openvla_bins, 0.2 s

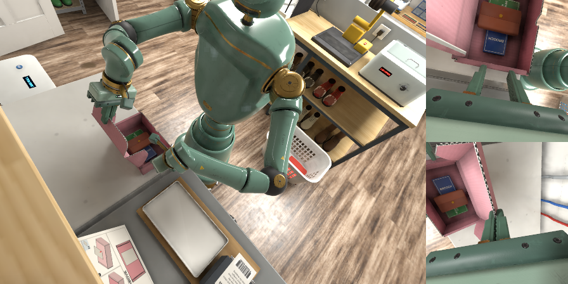R -320 -69 605, -49 66 57, -57 26 -78, 2. L -194 62 752, -50 9 86, 73 -49 48, 40. Base. Camera 785, 22 -49 -85

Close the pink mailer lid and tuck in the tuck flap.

125 132 135 98 95 141 0 128 128 128 128 128 128 92 128 128 128
